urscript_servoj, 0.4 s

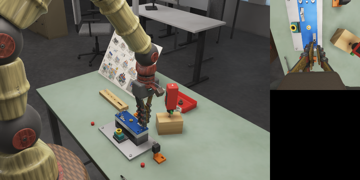R joints 1 2 37 104 0 37 -84, 495 -8 119, -1 0 -100, 99 -13 -1, 10. Torso joints 255. Camera -100 -562 735, 60 61 -51, 71 -70 0
servoj([0.0206, 0.0416, 0.6533, 1.8089, 0.0012, 0.6442, -1.4619])
rq_move(236)
set_torso([0.255])

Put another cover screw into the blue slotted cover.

servoj([0.0211, 0.0549, 0.6636, 1.8059, 0.0014, 0.6231, -1.4625])
rq_move(241)
